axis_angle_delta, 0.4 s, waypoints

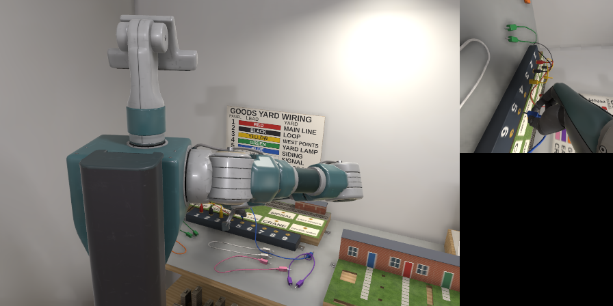R 561 -192 73, 58 -45 -68, 63 78 1, 2, tips 17 34 124, 16 56 126, 6 45 62, -10 43 56, -22 42 51. Camera -616 -199 675, 95 4 -30, 5 -100 2

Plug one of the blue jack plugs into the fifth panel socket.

position: 0.0 0.0 -0.2; rotation: 0.39 0.92 0.03 0.6; gripper: 0.0; thumb: 0.1 1.0 -0.3; index: 0.2 -0.9 -0.3; middle: 0.0 0.0 0.0; ring: 0.0 0.0 0.0; little: 0.1 -0.1 0.1
